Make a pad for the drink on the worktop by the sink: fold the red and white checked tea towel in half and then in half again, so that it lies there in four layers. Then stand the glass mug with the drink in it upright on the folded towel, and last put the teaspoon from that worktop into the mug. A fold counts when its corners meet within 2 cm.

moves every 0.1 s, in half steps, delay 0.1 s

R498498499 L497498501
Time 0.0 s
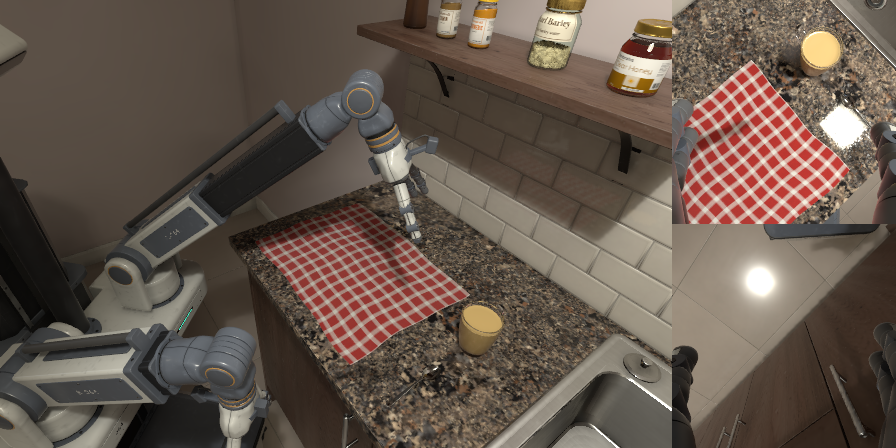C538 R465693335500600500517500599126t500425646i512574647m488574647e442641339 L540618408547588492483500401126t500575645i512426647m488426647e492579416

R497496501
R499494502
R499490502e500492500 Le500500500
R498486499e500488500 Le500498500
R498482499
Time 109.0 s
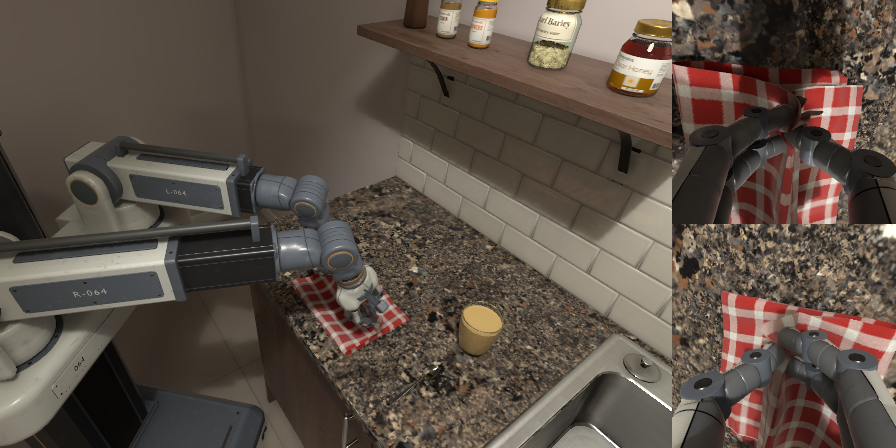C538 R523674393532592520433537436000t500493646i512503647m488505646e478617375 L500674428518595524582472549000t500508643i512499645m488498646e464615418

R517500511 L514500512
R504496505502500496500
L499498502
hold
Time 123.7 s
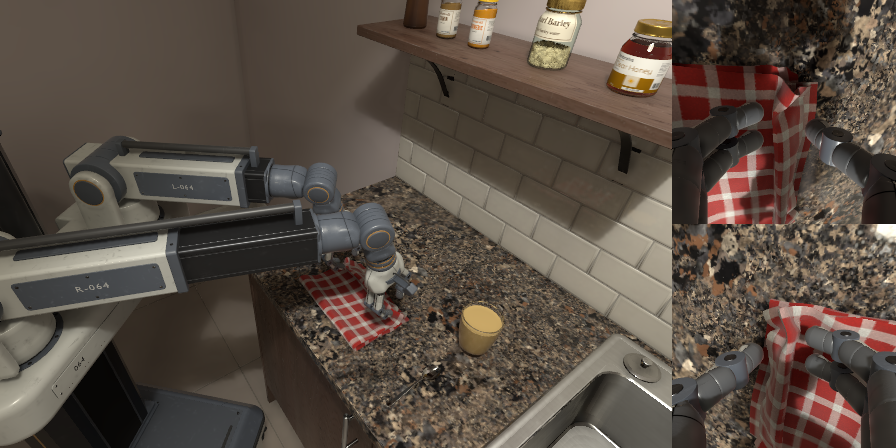C538 R533671400525596516431529434031t500476645i512523646m488524646e494612384 L508671435525595517581470551031t500525646i512477647m488477646e468613427

hold
hold
hold
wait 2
R497498501 L497498501
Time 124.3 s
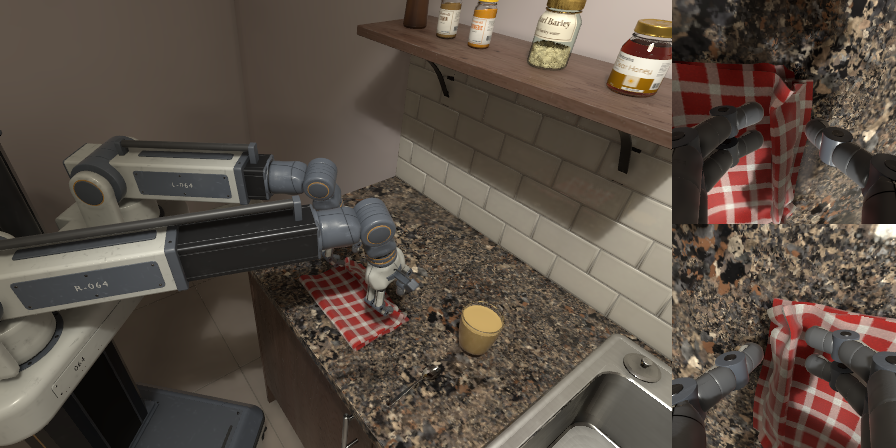C538 R533670400525596516431529434031t500476645i512523646m488524646e494612384 L508670435525595517581470551031t500525646i512477647m488477646e468612427

R496498503
hold
hold
hold
R498498499495500509500 L499504502493500508500
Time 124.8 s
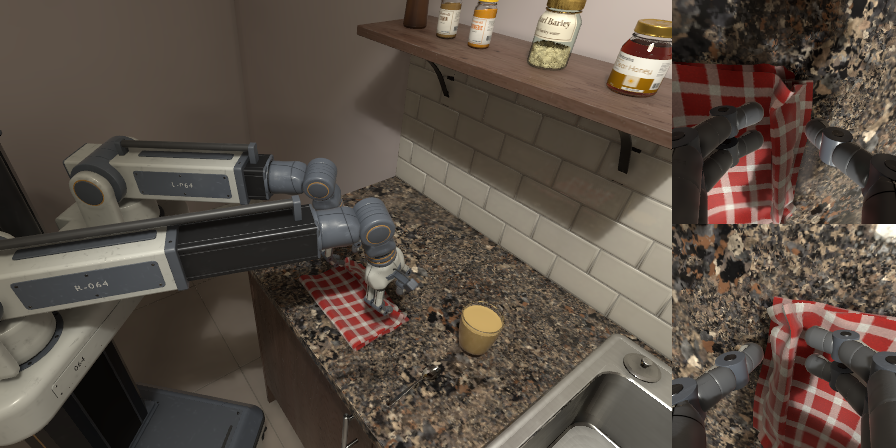C538 R533670400525596516431529434031t500476645i512523646m488524646e493612384 L508670435525595517581470551031t500525646i512477647m488477646e468612427

R498500499489500517500 L502510501488500518500
R500502500485500524500 L504514502485502524500
R498502499484500525500 L502516501482502524500
R498502499484500525500 L501518503482500524500
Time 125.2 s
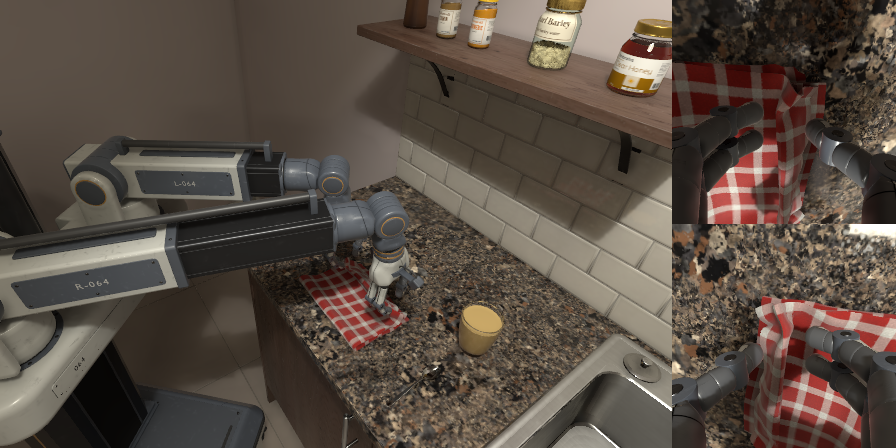C538 R532671400510599506428511432031t500476645i512523646m488524646e502610389 L509674435509599506584489552031t500525646i512477647m488477646e478613432

R497502501485500524500 L501518503486500522500
R498504499490500515500 L500520500492500514500
R496504498 L498520499
R495504497 L496522498
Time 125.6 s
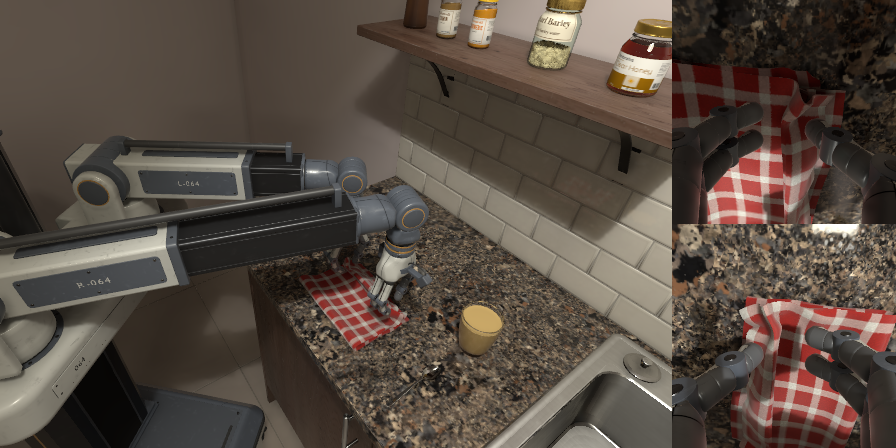C538 R532672400498600499427498432031t500476645i512523646m488523646e509611393 L509679435498600499585502553031t500525646i512477647m488477646e485616435

R495504497 L498520499
L498512499
hold
hold
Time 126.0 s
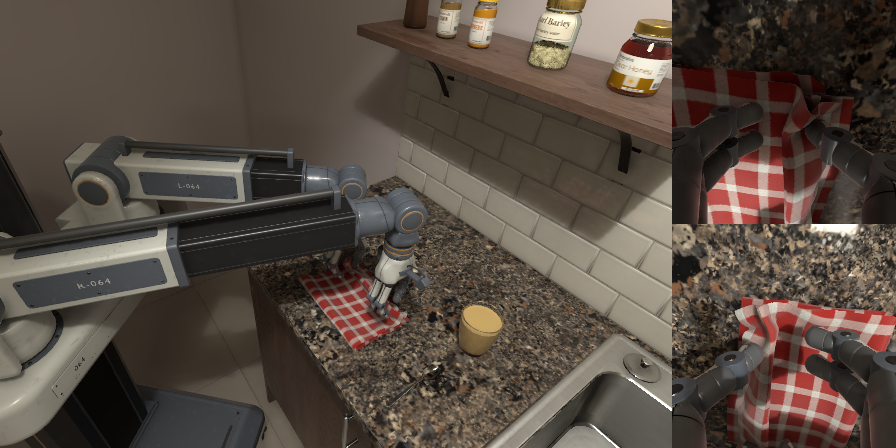C538 R532673399498600499427498432031t500476645i512523646m488524646e509612393 L509682435499600500585502553031t500525646i512477647m488477646e484619435

hold
Lt500495500i500506499m500504500
hold
L500496500t500495500i500506500m500504500
Lt500495500i500505500m500504500
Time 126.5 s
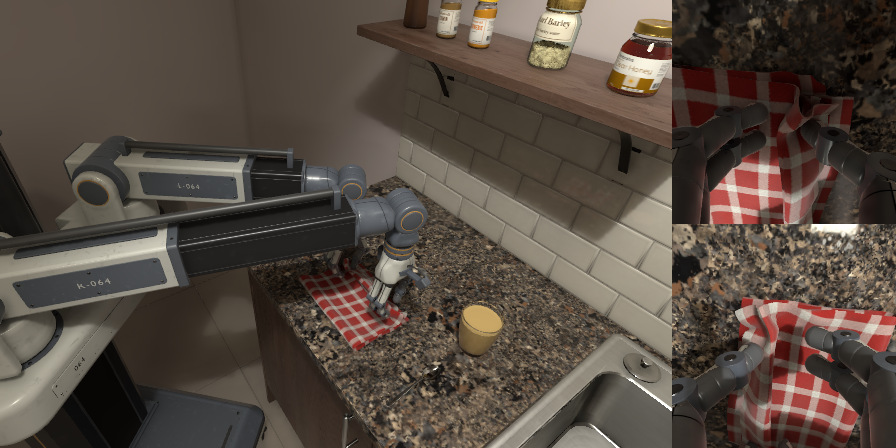C538 R532673399498600499427498432031t500476645i512523646m488524646e509612393 L509682435499600500585501553022t500520646i512482646m488480646e485619435

Lt500495500i500505500m500504500
Lt500495500i500505500m500504500
Lt500495500i500505500m500504500
Lt500495500i500505500m500504500
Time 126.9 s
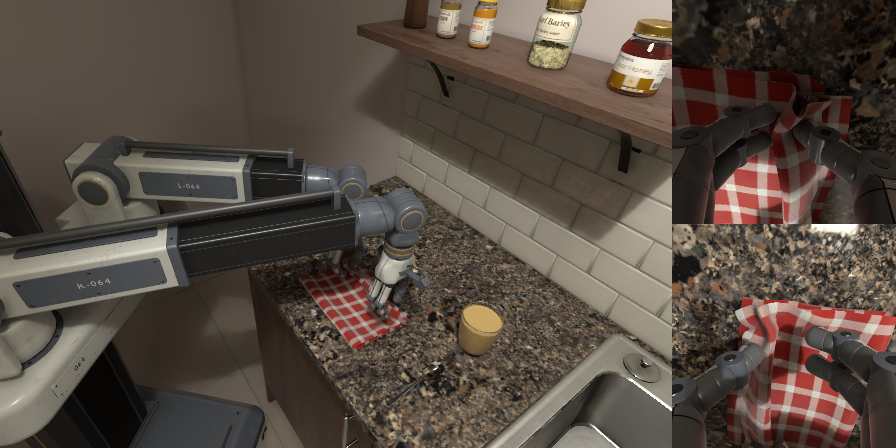C538 R532673399498600499427498432031t500476645i512523646m488524646e509612393 L509682435499600500585501553011t500514646i512487647m488484646e485619435

Lt500495500i500505500m500504500
Lt500495500i500505500m500504500
Lt500495500i500505500m500504500
Lt500495500i500505500m500505500
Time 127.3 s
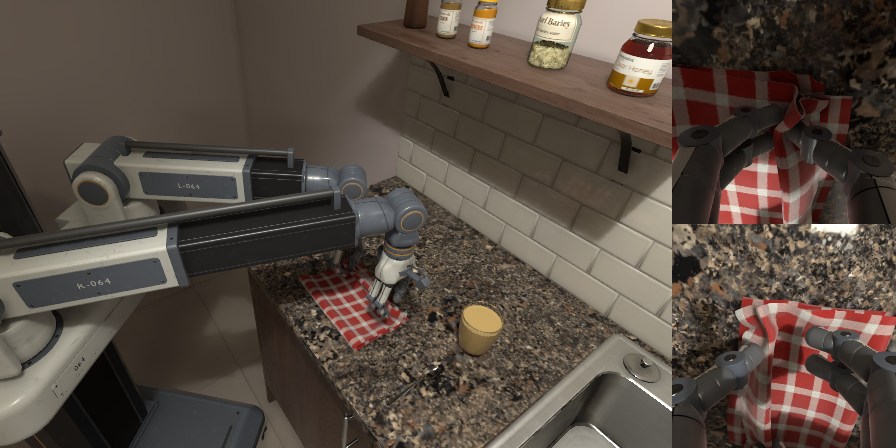C538 R532673399498600499427498432031t500476645i512523646m488523646e509612393 L509682435499600500585501553001t500509646i512493647m488489646e485619435

Lt500495500i500506500m500505500
Lt500494499i500506499m500505500
Lt500494499i500506499m500505500
Lt500498499i500504499m500506500
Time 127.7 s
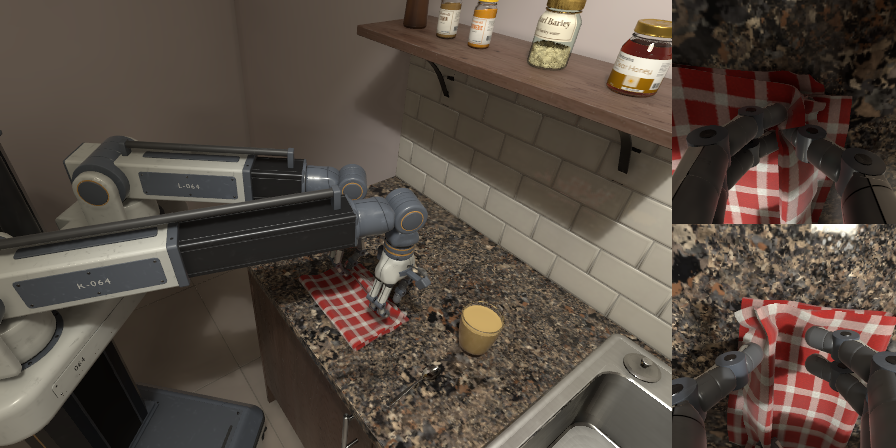C538 R532673399498600499427498432031t500476645i512523646m488524646e509612393 L509682435499600500585501553000t500507647i512494648m488493647e485619435

Li500504498m500506499
Lt500495498i500506498m500503499
Lt500490496i500508496m500504497
Lt500486494i500511495m500507496
Lt500484493i500513494m500509495
Lt500485493
hold
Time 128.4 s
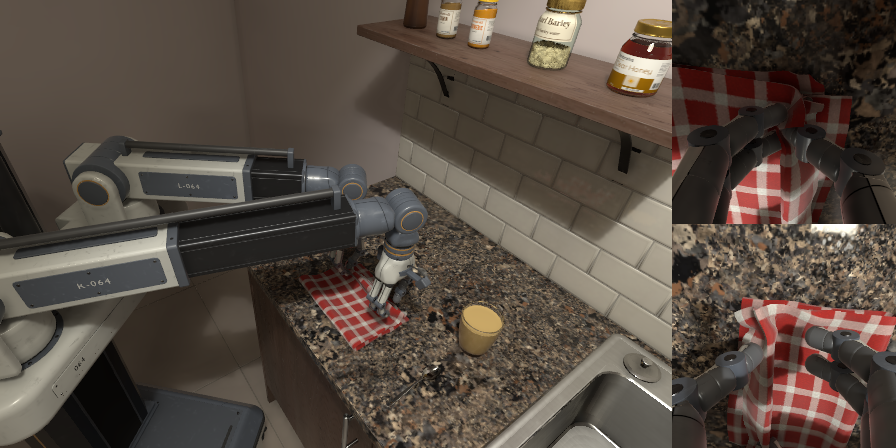C538 R532673399498600499427498432031t500476645i512523646m488523646e509612393 L509682435499600500585501553000t500507647i512494648m488494647e485619435

hold
L499498502
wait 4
L500496500
hold
hold
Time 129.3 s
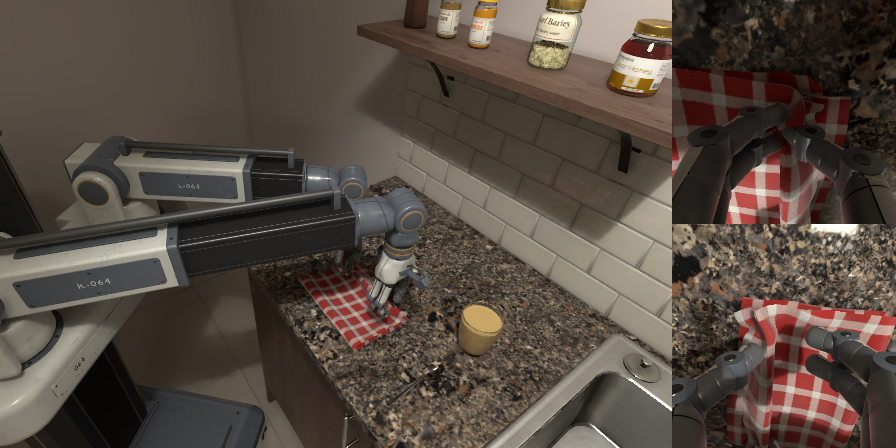C538 R532673399498600499427498432031t500476645i512523646m488524646e509612393 L509682435499600500585501553000t500507647i512494648m488494647e485619436

hold
L496490498
L498484499
L500480500
L503478504
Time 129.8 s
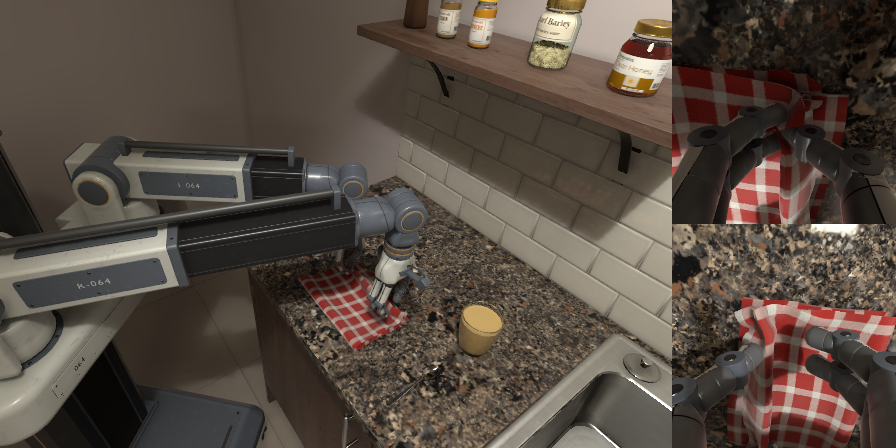C538 R532673399498600499427498432031t500476645i512523646m488524646e509612393 L509680435499600500585501553000t500507647i512494648m488494647e485617436

L510480507
L516486509
L521494511
L521498511
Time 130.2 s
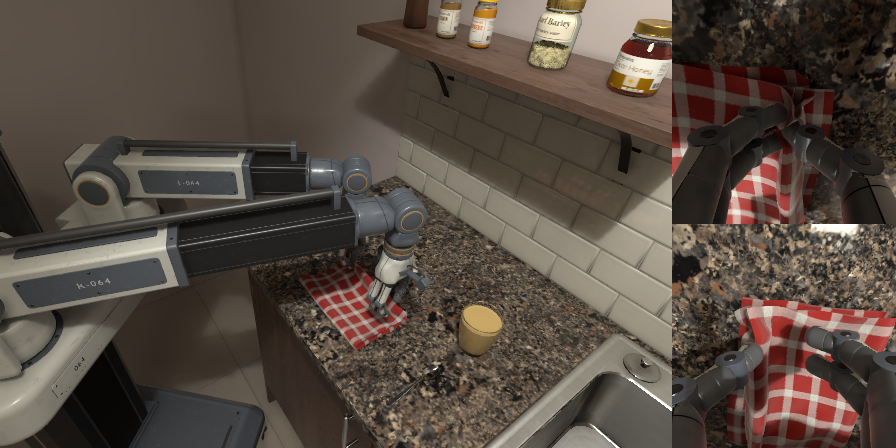C538 R532673399498600499427498432031t500476645i512523646m488524646e509612393 L512677437499600499585501553000t500507647i512494648m488494647e489615437

L518502510
L512504507
L507502504
hold
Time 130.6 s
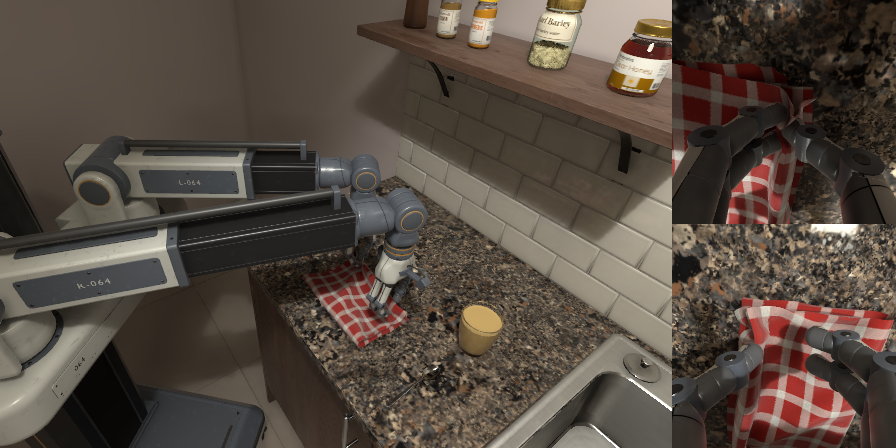C538 R532673399498600499427498432031t500476645i512523646m488524646e509612393 L516678439498600499585502553000t500506647i512494648m488494647e492616439

hold
hold
L489486494
L482476488
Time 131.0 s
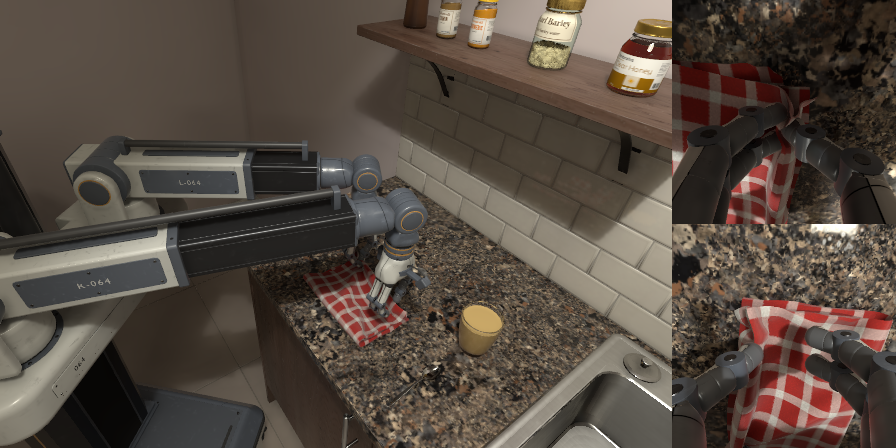C538 R532673399498600499427498432031t500476645i512523646m488523646e509612393 L516677439499600499585501553000t500506647i512494648m488494647e492615438

L473476483
L467484477
L463492475
L463498475
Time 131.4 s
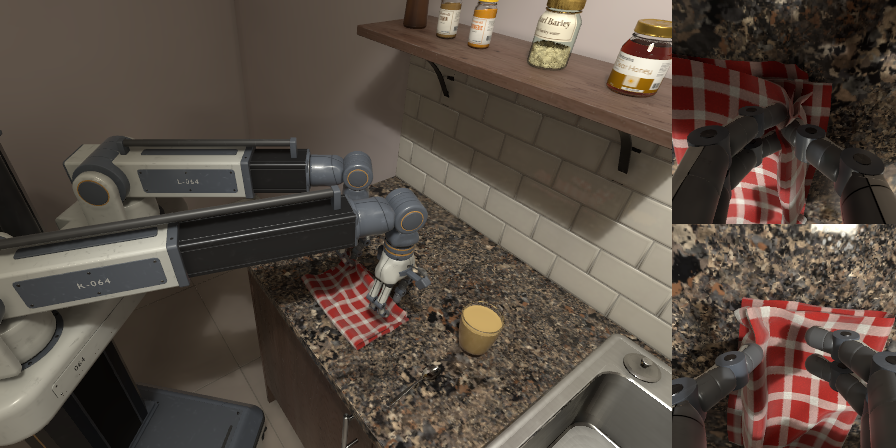C538 R532673399498600499427498432031t500476645i512523646m488524646e509612393 L510674434499600500585501553000t500507647i512494648m488494647e485613435

L467504477
L474510481
L478514486
L482514488
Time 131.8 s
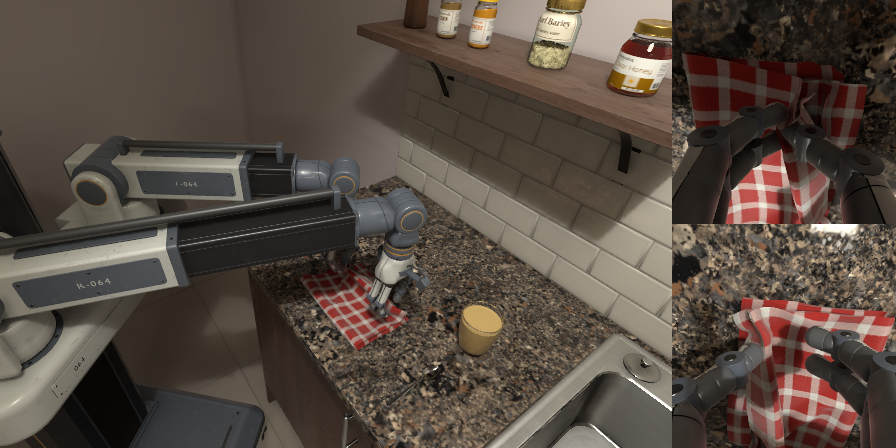C538 R532673399498600499427498432031t500476645i512523646m488524646e509612393 L504676430499600500585501553000t500507647i512494648m488494647e480615432

L489508492
hold
hold
hold
hold
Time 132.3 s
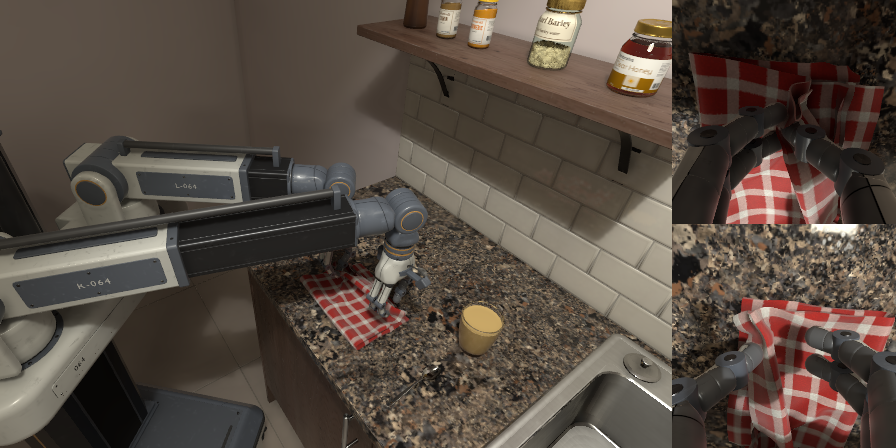C538 R532673399498600499427498432031t500476645i512523646m488523646e509612393 L503678429499600500585501553000t500506647i512494648m488494647e478616431

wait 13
R495510504499508502500
R494526506499514502500
R496532507496516503500
R497530505496514503500
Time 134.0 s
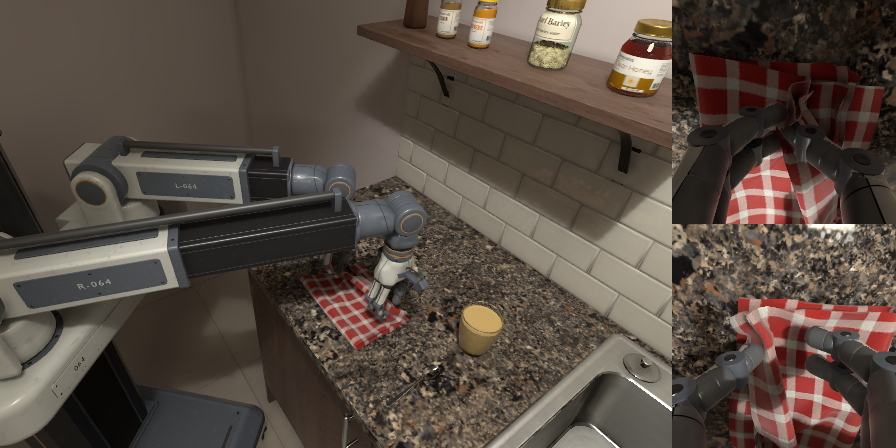C538 R531677400497600498423497437031t500476645i512523646m488524646e509616394 L503678429499600500585501553000t500506647i512494648m488494647e478616431

R497528501499510502500
R499522497
R500518496
R498516495
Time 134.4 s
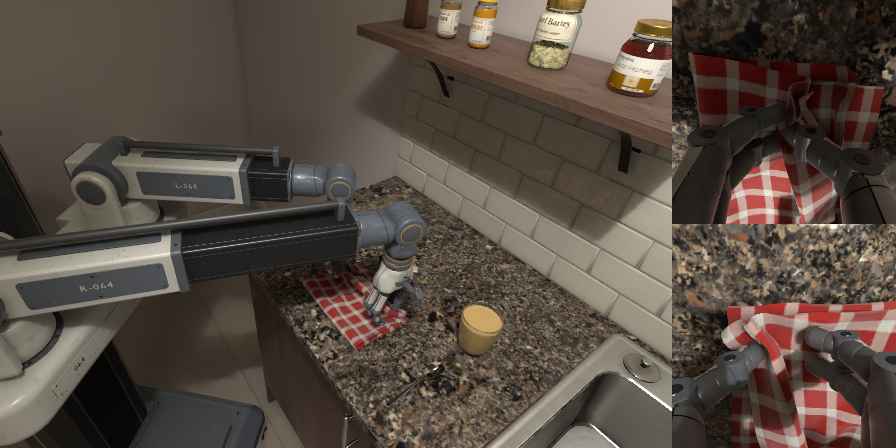C538 R531683400496600497419495441031t500476645i512523646m488524646e510621394 L503678429499600500585501553000t500506647i512494648m488494647e478616431

R498510495
hold
Rt500503500i500498500m500498500
Rt500508498i500494498m500494498
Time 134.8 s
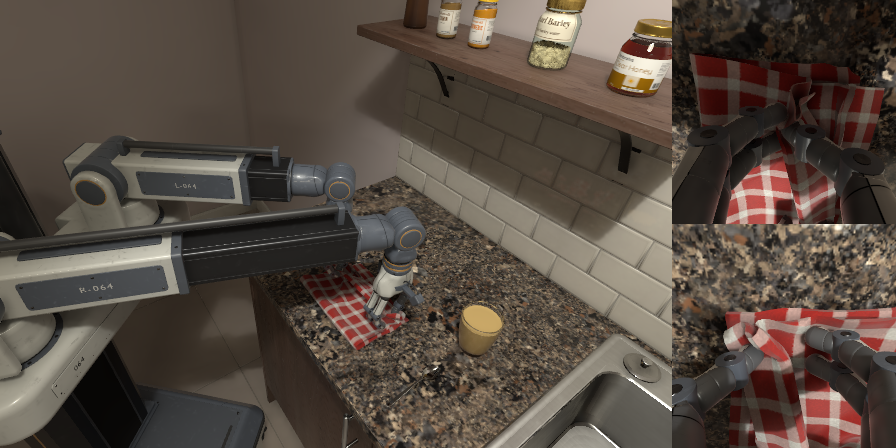C538 R531685400496600498419496441030t500476645i512523646m488523646e510622394 L503678429499600500585501553000t500506647i512494648m488494647e479616431

Rt500513496i500490497m500490497
Rt500512496i500490497m500490497
Rt500507498i500494499m500495499
R496498498t500491503i500508502m500509502
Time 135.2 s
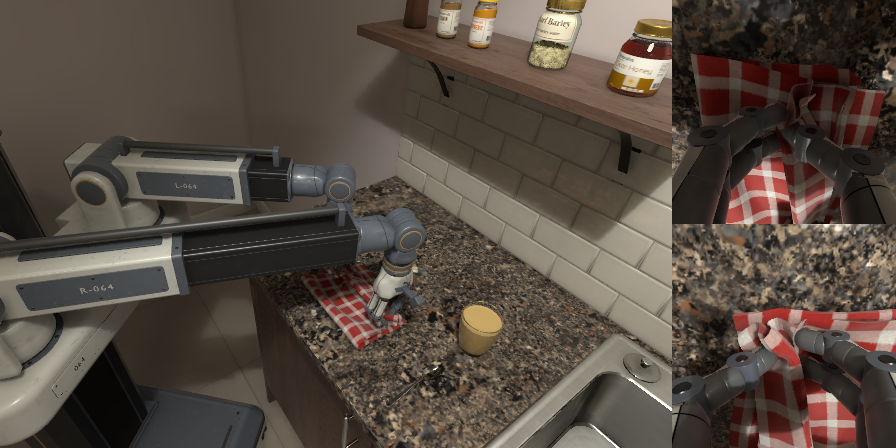C538 R531685400496600497419495441009t500488641i512514644m488514644e510622394 L503678429499600500585501553000t500506647i512494648m488494647e478616431

R495498497t500471505i500527504m500527504
R493498496t500461504i500536503m500535503
R493500496t500462501i500534500m500532500
R493504496t500467498i500526497m500523498
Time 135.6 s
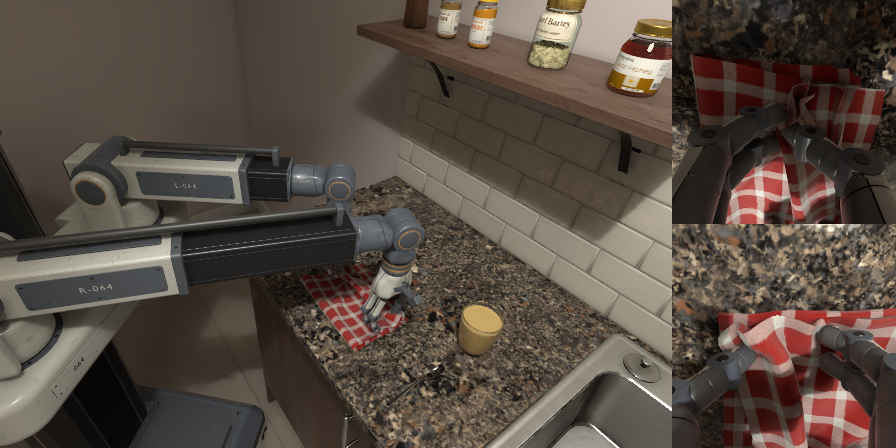C538 R530684399496600497419495441069t500459646i512545648m488545648e509622393 L503678429499600500585501553000t500506647i512494648m488494647e479616431

R496506495t500476497i500512498m500508499
R494504494500500500500t500483498i500502500m500501500
R494502494t500490499i500497501
R494502494t500494499m500498500
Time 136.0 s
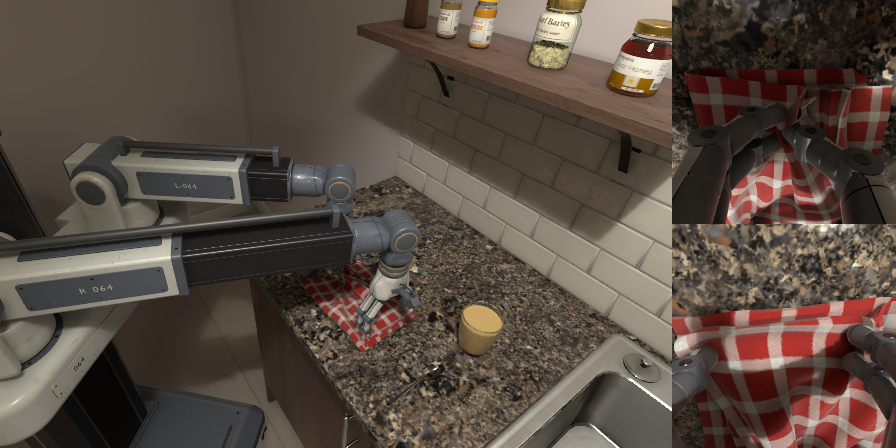C538 R529685398497600498419496441095t500439644i512552646m488551647e507622392 L503678429499600500585501553000t500507647i512494648m488494647e479616431

R496502495t500497500i500499500m500499500
R493500496500500500500t500505501i500498500m500498500
R494500494t500517502i500493500m500493500
R494502494t500525501i500487500m500488500
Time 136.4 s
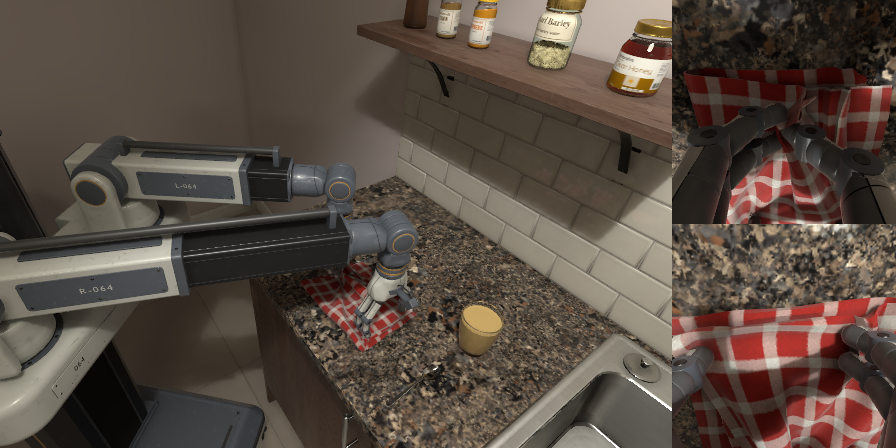C538 R528685398497600498419497441090t500442644i512549647m488548647e506622391 L503678429499600500585501553000t500506647i512494648m488494647e479616431

R494502494t500524501i500487500m500488500
R492502493t500514500i500492500m500493500
R492504493t500506500m500497500
R491504495t500501500
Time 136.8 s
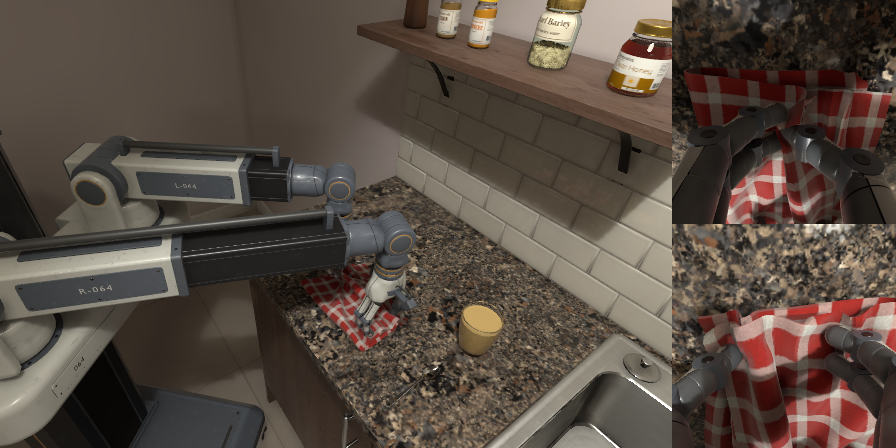C538 R527685397498600498419497441060t500460645i512538647m488538646e505622391 L503678429499600500585501553000t500506647i512494648m488494647e478616431

R491502495t500504500i500496500m500496500
R492502493t500503500i500497500
R492504493500500500500i500498500
Rt500503500i500499500
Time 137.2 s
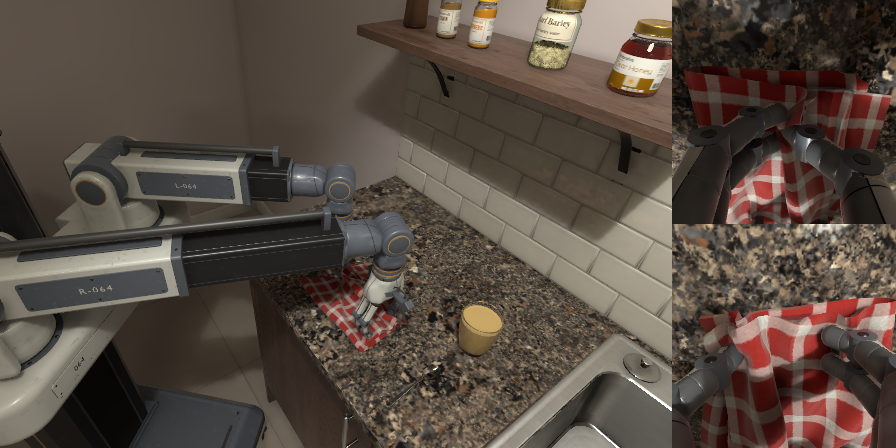C538 R526685396498600499419498441057t500461645i512535646m488535646e504622390 L503678429499600500585501553000t500506647i512494648m488494647e478616431

hold
Rt500502500
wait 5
R496502498 L494500494
R496500498 L490502490
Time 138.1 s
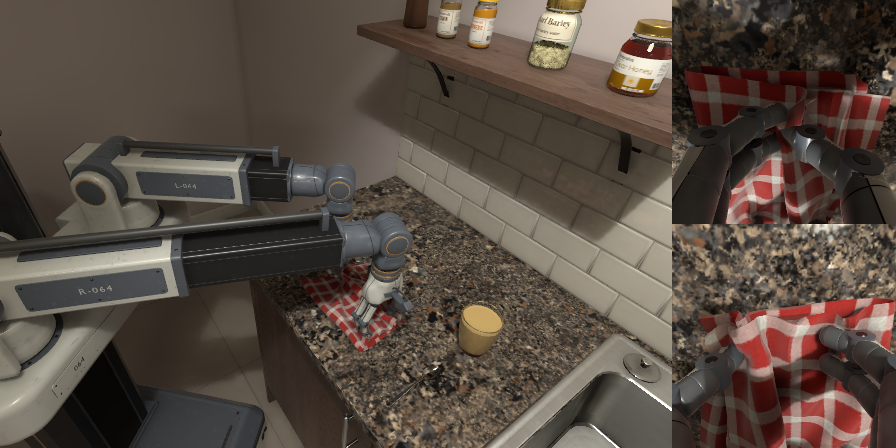C538 R526685396498600499419498441055t500461645i512534646m488534646e503622390 L502678429499600500585501553000t500506647i512494648m488494647e478616431

Ri500501500m500501500 L486506488
Ri500502500m500502500 L485508490
L487508491
Rm500502500 L490508493
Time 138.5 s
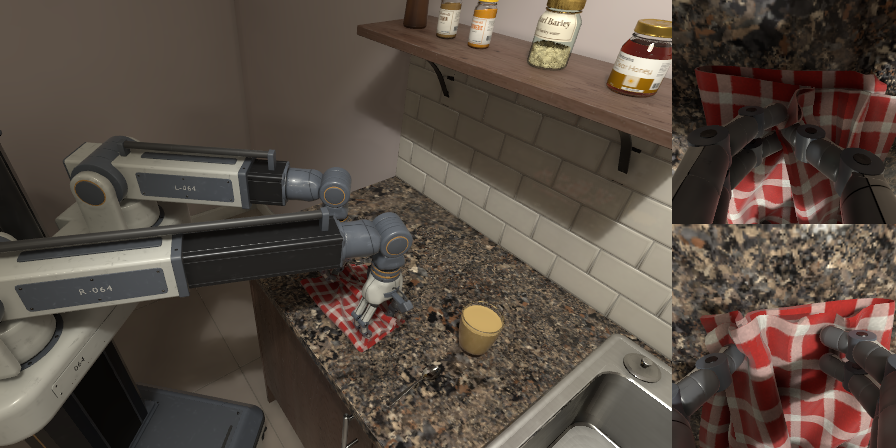C538 R526685396498600499419498441056t500461645i512535646m488535646e503622390 L500680427499600500585501553000t500506647i512494648m488494647e476618429

Ri500502500m500502500 L494504494
Rt500502501
Rt500503501
hold
R498502499
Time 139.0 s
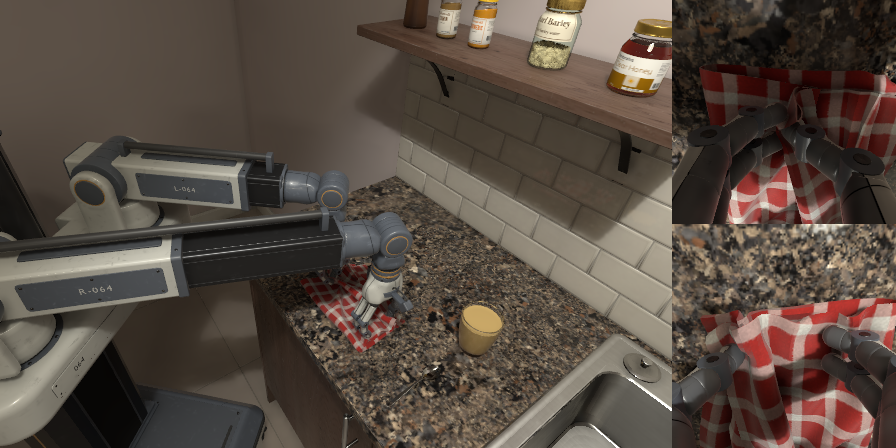C538 R526685396498600499419498441057t500463646i512537646m488536646e503622390 L499681426499600500585501553000t500506647i512494648m488494647e475618428

Ri500499500 Lt500490495i500508496m500506497
Lt500501498i500498498m500497499
Lt500511499i500489499m500489500
Rm500500501 Lt500513499i500488499m500488500
Lt500512500i500488500
Lt500506500i500494500
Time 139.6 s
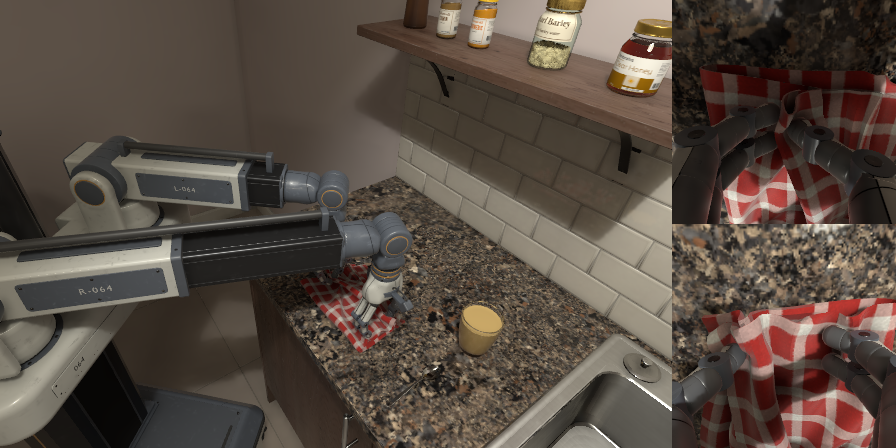C538 R526685396498600499419498441057t500463646i512536646m488536647e503622390 L499681426499600500585501553014t500516645i512485647m488485647e475618428

Rt500503500 Lt500502500i500498500
Rm500500499
Lt500499500
Rt500502499
hold
L498496499
L498490499
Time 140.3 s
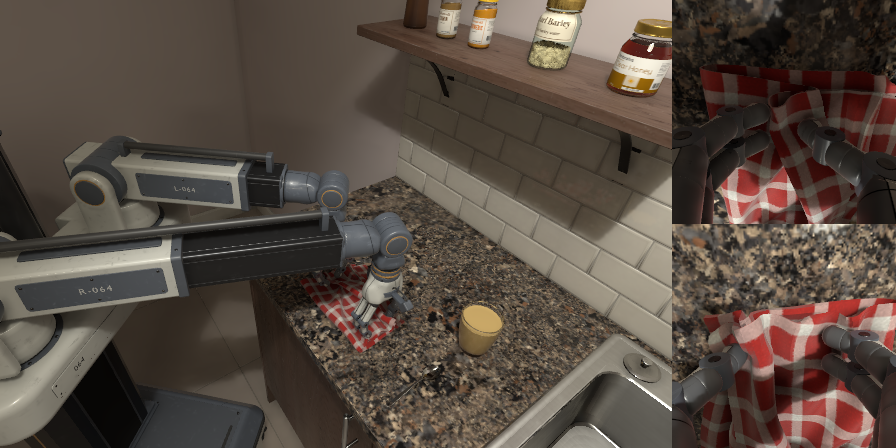C538 R526685396498600499419498441055t500464645i512536646m488536646e503622390 L499681426499600500585501553020t500519645i512482647m488482647e475618428

L498484499
Rm500500501 L500474500
L501464503
Rt500501501 L510464510
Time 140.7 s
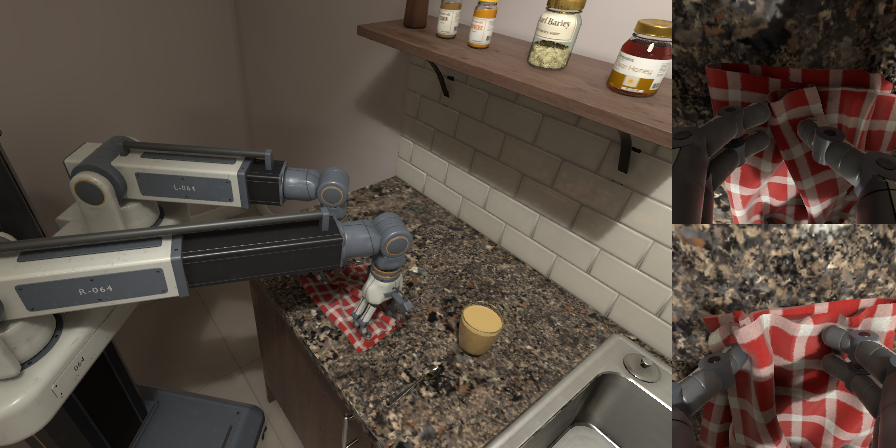C538 R526685396498600499419498441055t500464645i512536646m488536646e503622390 L499677426499600500585501553020t500519645i512482647m488482647e475614429

Rt500500501i500500501 L522470519
L533484527
L540498535
L539510533
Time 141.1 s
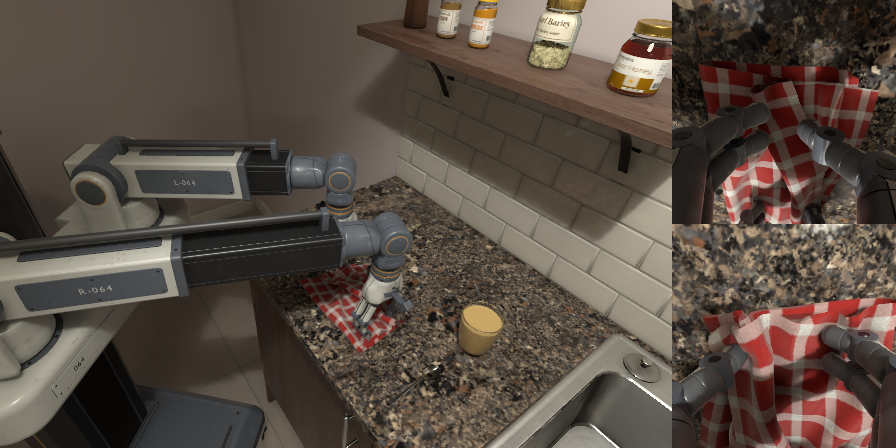C538 R526685396498600499419498441055t500464646i512536647m488536647e503622390 L505672431499600499585502553020t500519645i512482647m488482647e482612433

L531518526
Ri500500499 L517514514
L506504506
hold
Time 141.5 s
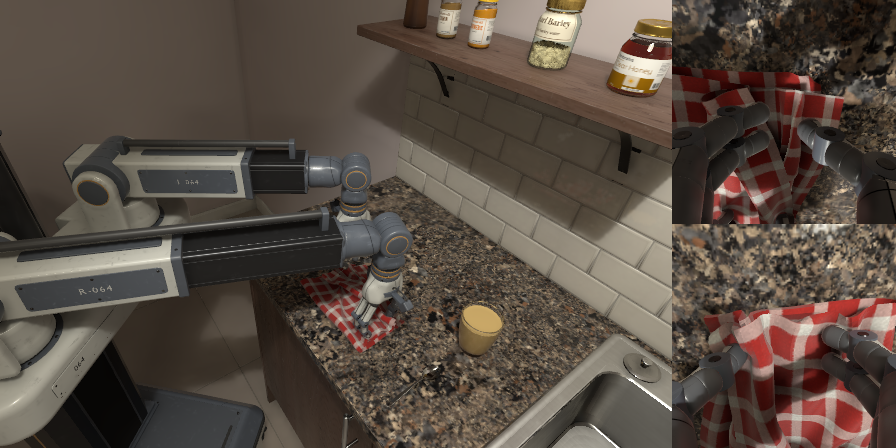C538 R526685396498600499419498441055t500464646i512536647m488536647e503622390 L511675436498600499585502553020t500519645i512482647m488482647e487614436

Rt500499500
L498498499
L497508501500502500500
L497520505499504502500
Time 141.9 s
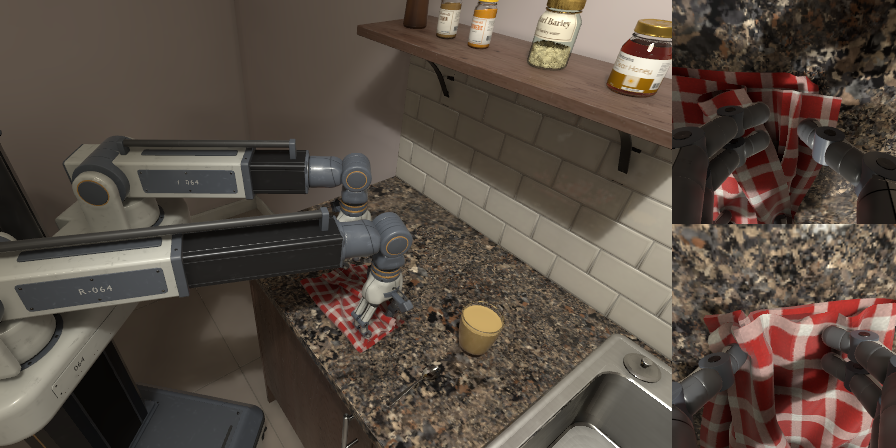C538 R526685396498600499419498441055t500463645i512536646m488536647e503622390 L511676436499600499585502552020t500519645i512482647m488482647e487615436

Rm500500499 L498526508499504502500
L497526505499504502500
L496524503
Rm500501500 L497520501
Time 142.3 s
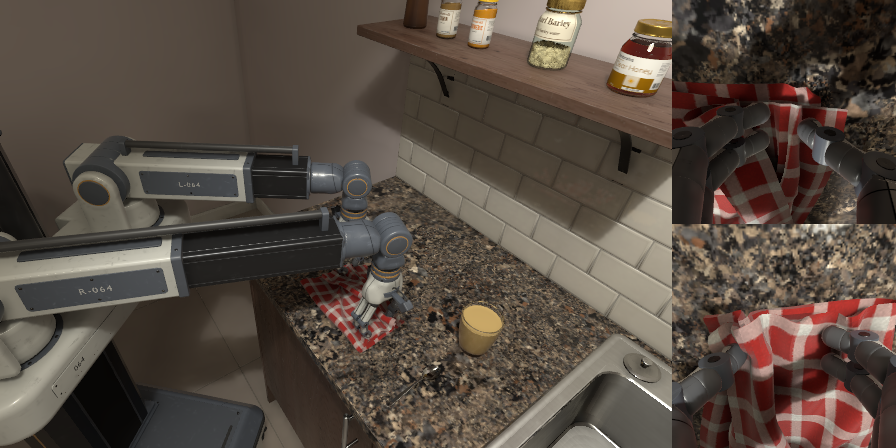C538 R526685396498600499419498441055t500463645i512536646m488536646e503622390 L510682437497600499586503550020t500519645i512482647m488482647e487619438

L498512499
hold
hold
Lt500498500i500503500m500503500
L500498500t500495500i500505500m500505500
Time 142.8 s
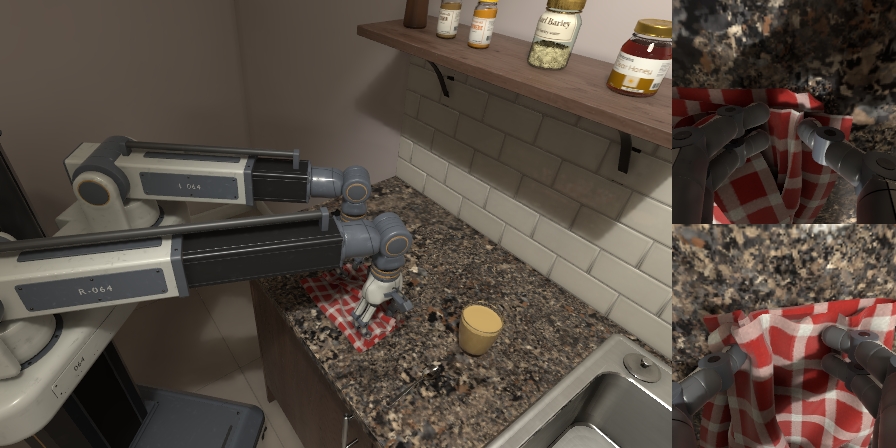C538 R526685396498600499419498441056t500463645i512536646m488536646e503622390 L510684437497600499586503550019t500519645i512482647m488482647e487621437

Rt500499500 Li500505500
Lt500495500i500506500m500505500
Lt500495500i500506500m500505500
Rt500498501 Lt500495500i500506500m500505500
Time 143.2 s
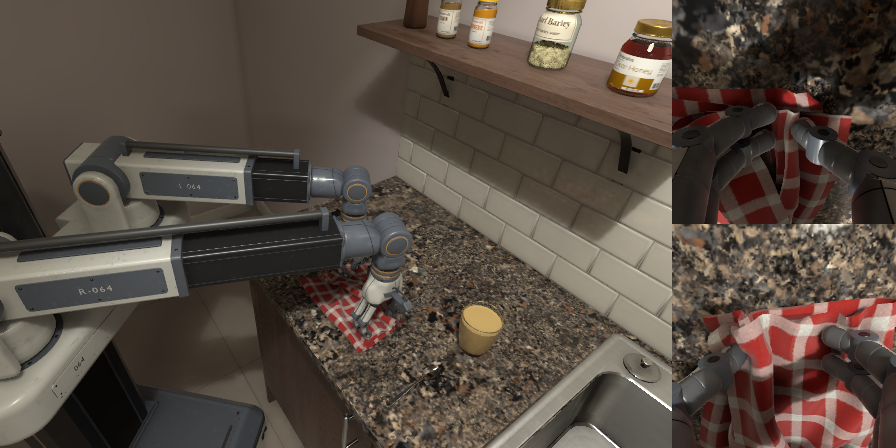C538 R526685396498600499419498441056t500463645i512536646m488536646e503622390 L511684437497600499586503550007t500513645i512488647m488488647e487621438

Lt500495500i500506500m500505500
Rm500500501 Lt500495500i500506500m500505500
Lt500495500i500506500m500506500
Lt500495500i500506500m500506500
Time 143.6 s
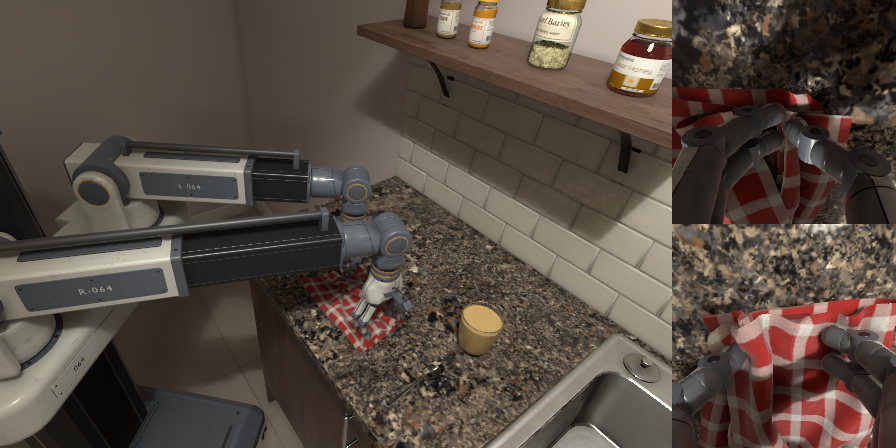C538 R526685396498600499419498441056t500463646i512536646m488536647e503622390 L511684437497600499586503550000t500508646i512494648m488493647e487621438

Lt500494500i500506499m500506500
Lt500496498i500505498m500503498
Lt500491496i500509496m500507497
Rm500500499 Lt500486493i500512494m500511495
Lt500485493i500513494m500512495
hold
Rt500499500 L500498500
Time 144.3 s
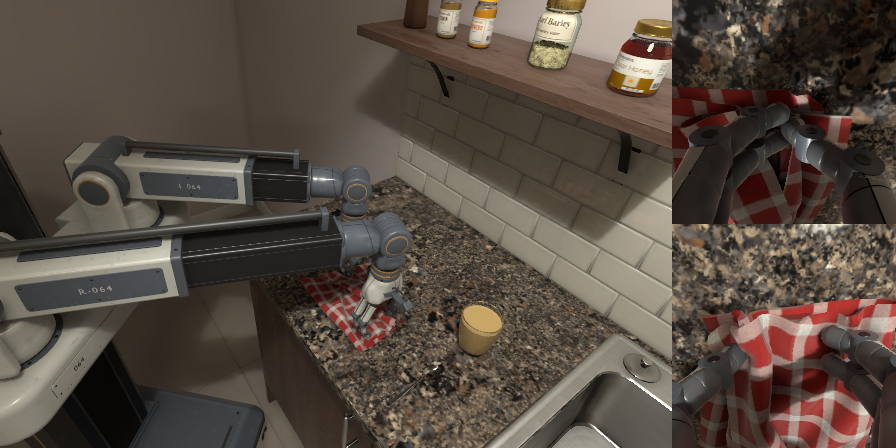C538 R526685396498600499419498441056t500463646i512536646m488536646e503622390 L511684437497600499586503550000t500507647i512497647m488496647e487621438

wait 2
L500498500
hold
Rm500500501
hold
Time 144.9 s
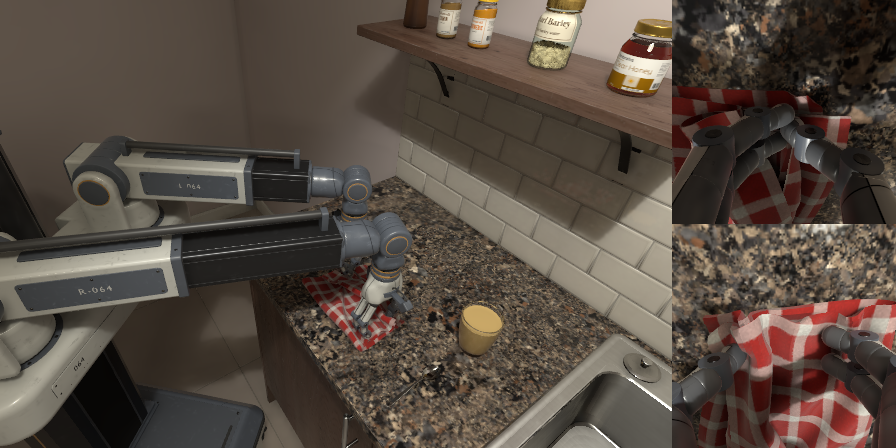C538 R526685396498600499419498441056t500463645i512536646m488536647e503622390 L511684437497600499586503550000t500506646i512500646m488495647e488621438

hold
L498492499
L500484500
L502480501
L504480505
L511484506
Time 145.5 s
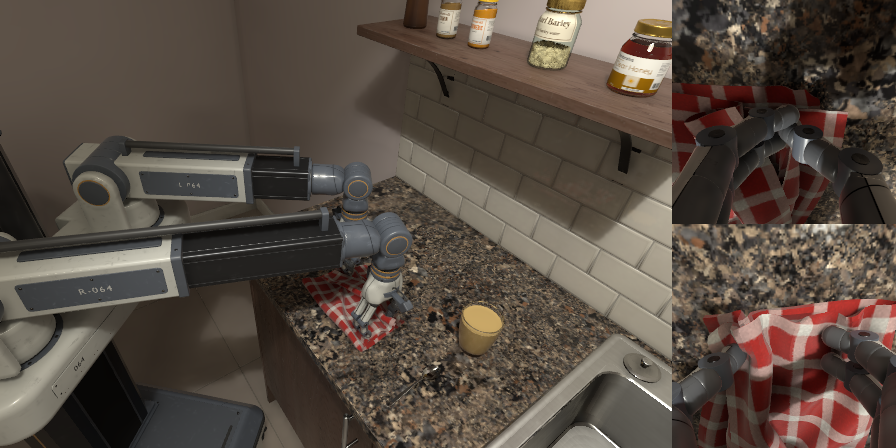C538 R526685396498600499419498441056t500463645i512536646m488536647e503622390 L511681438497600499587503550000t500504646i512503645m488495648e488618438

Rm500501500 L516488509
L521494511
L523498512
L521502511
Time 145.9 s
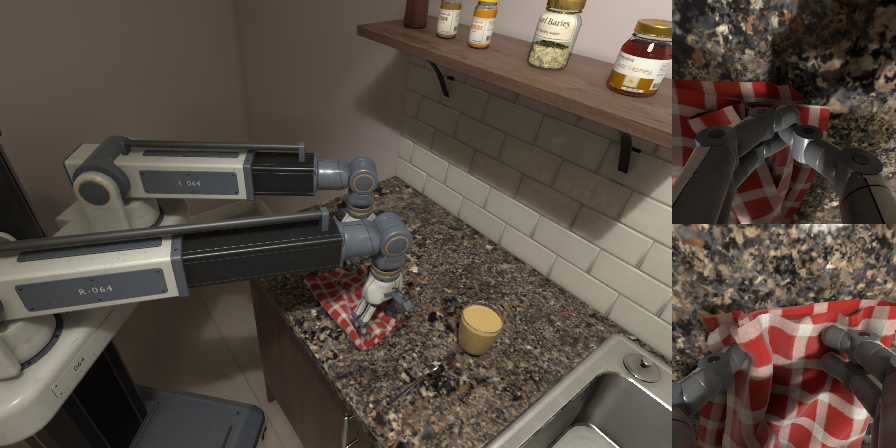C538 R526685396498600499419498441056t500463645i512536646m488536647e503622390 L515679440497600499586503550000t500504646i512503645m488495648e493617440

L516502509
L507502504
L502500501
Rt500498501
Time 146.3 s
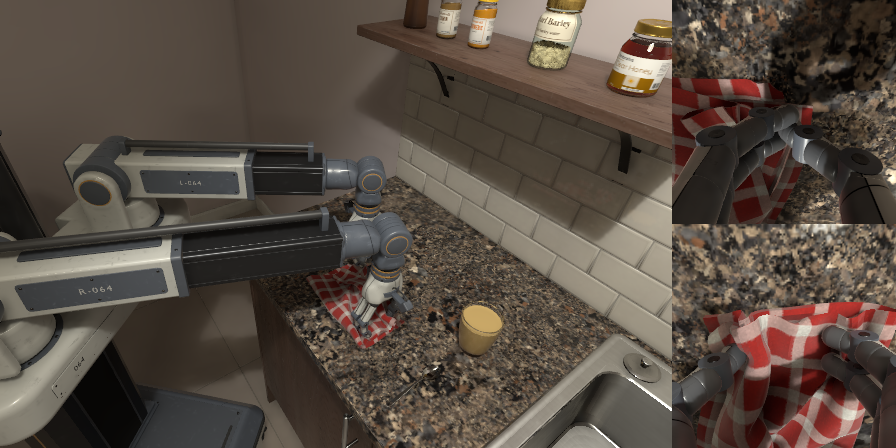C538 R526685396498600499419498441056t500463645i512536646m488536647e503622390 L518680441497600499586503550000t500504646i512503645m488495648e495618441

Rm500501500
hold
Rm500501499
L498496499501500498500
L500494500506500489500
L504494502511500479500
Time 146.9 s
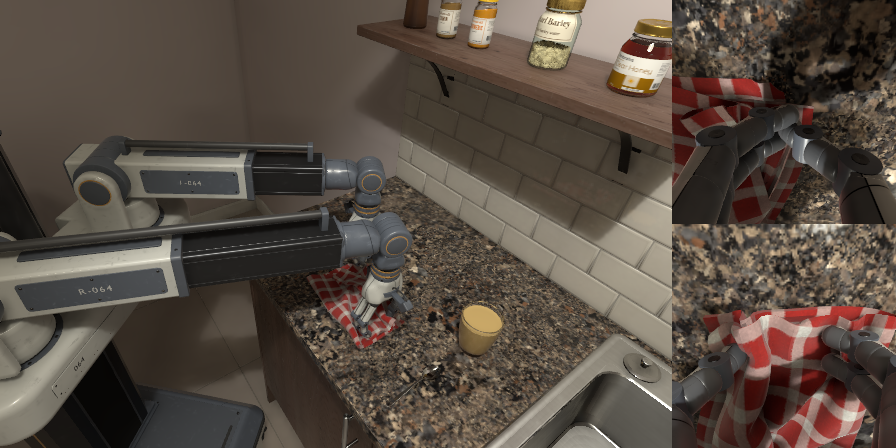C538 R526685396498600499419498441056t500463646i512536646m488536646e503622390 L519680441500600501587499550000t500504646i512503645m488495648e493618440

Rm500500501 L503494504515500472500
Rt500498500 L504496505516500470500
L504498502515500472500
L502502501513500475500
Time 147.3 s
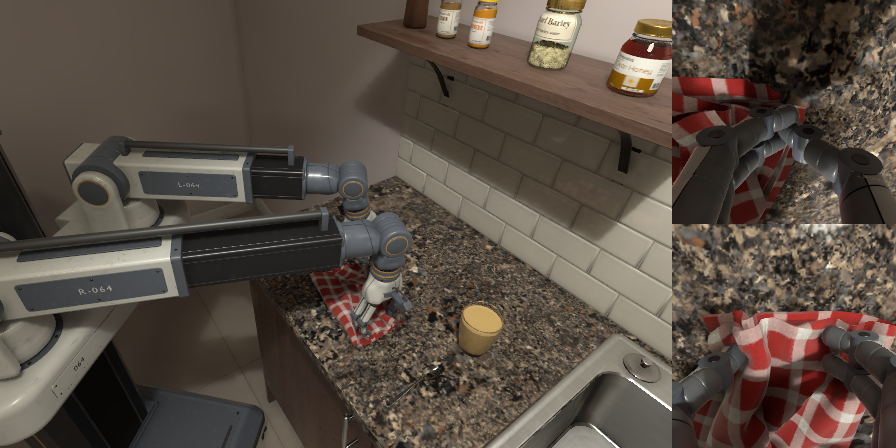C538 R526685396498600499419498441056t500463646i512536646m488536647e503622390 L520679442521597512584476549000t500504646i512503645m488495648e483619435

L499506502511500483500
L497508501507500490500
Rt500499500 L496508498502500496500
L493508496499500502500
